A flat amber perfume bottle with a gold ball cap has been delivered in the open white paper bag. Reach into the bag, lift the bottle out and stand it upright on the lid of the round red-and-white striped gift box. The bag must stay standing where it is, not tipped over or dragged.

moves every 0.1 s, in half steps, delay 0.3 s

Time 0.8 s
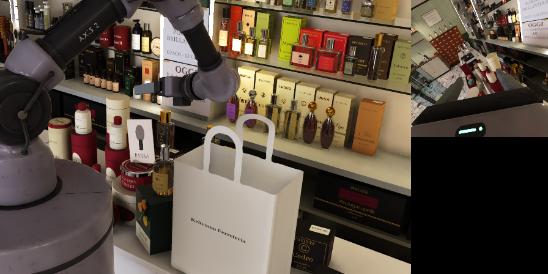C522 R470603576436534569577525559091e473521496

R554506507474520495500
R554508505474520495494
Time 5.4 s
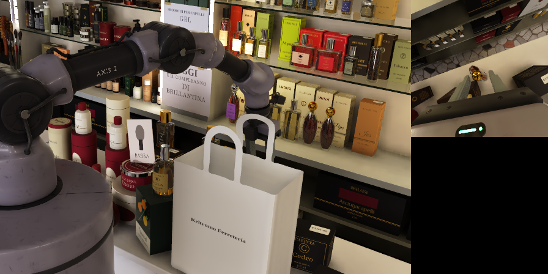C522 R548654573516597517575500434051e482558510

R502520504500500500500
hold
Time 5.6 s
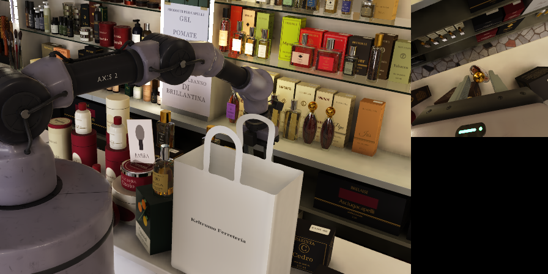C522 R547660574515597517576500435051e482564511

R502500500
R502500500500500500460
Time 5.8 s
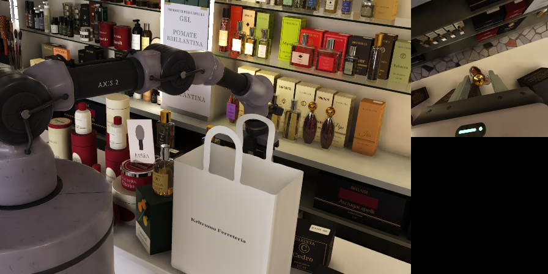C522 R548663575515597517576500435051e482570512

R500500500500500500460
R500500500500500500460
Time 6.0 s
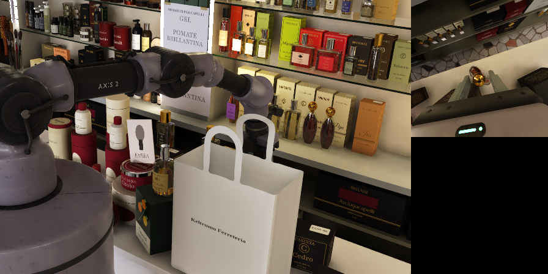C522 R548663575514598517576500435051e482572512

hold
R500500500500500500460
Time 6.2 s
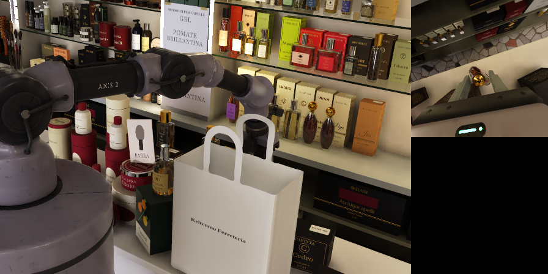C522 R548663575514598517576500435051e482572511

R500502500
hold
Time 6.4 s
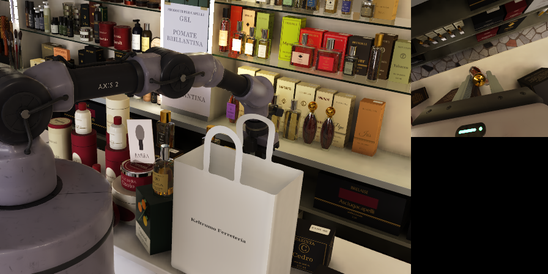C522 R548663575514598517576500435029e482572511

hold
R500484500
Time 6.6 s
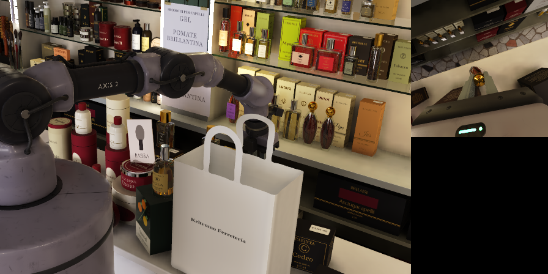C522 R548663575515598517576500435024e482572511

R500466500
R500446500
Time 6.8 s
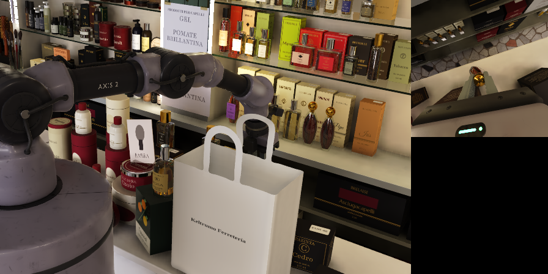C522 R548663575514598517576500435025e482572512

R498438496
R498448498
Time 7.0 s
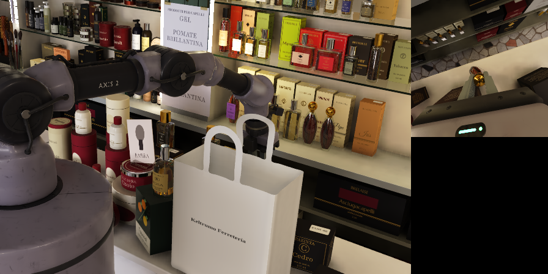C522 R548662575514598517576500435025e482571511

R500464498
R500480500
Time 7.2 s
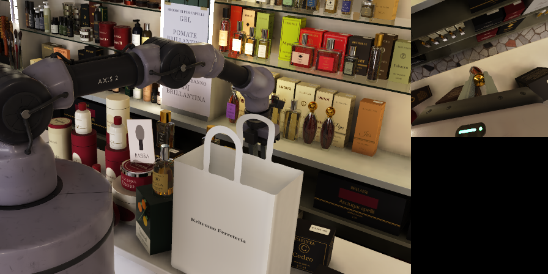C522 R548656574514598517576500435025e482567511

hold
hold
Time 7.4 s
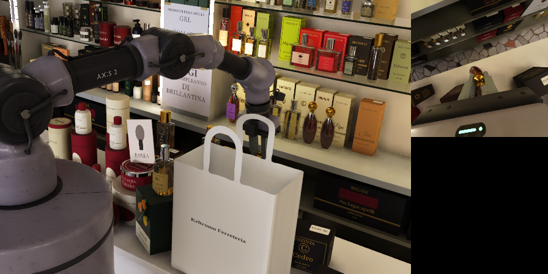C522 R547651574514598517576500435024e482561511

hold
R496468508502496500500
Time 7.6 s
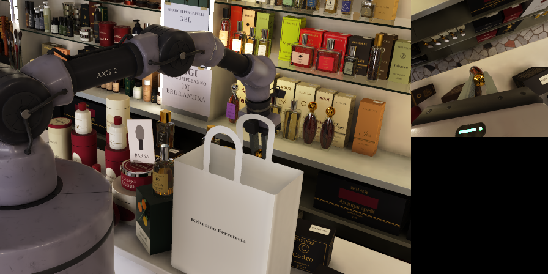C522 R547650574514598517576500435024e482560511

R491440520502490500500
R485416527500488500500
R481402527500488500500
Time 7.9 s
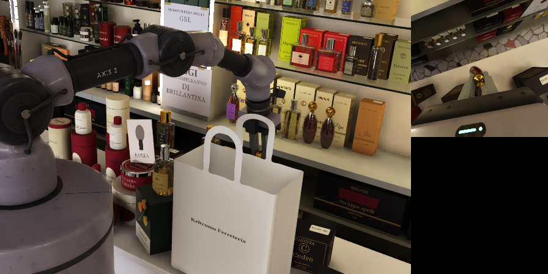C522 R547649574514598517576500435024e481559511

R477394523502490500500
R473392517502492500500
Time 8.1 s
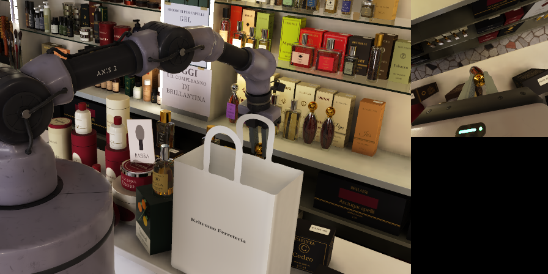C522 R547644576513598518578500438025e481558511

R471392514500494500500
R467394512500492500500
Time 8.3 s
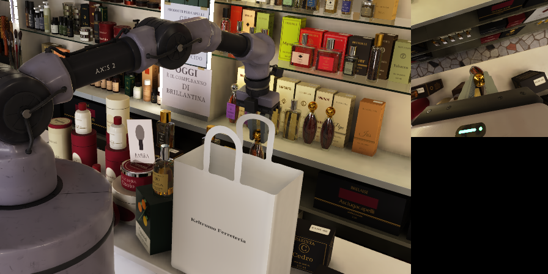C522 R544631580512598518582500442025e479553512

R456398510500490500500
R446402509500488500500
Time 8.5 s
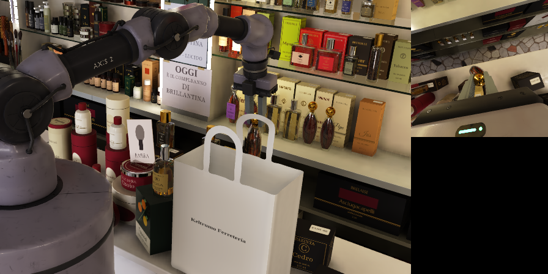C522 R542622581512597519583500444025e478550512

R434410509500484500500
R422418510502480500500
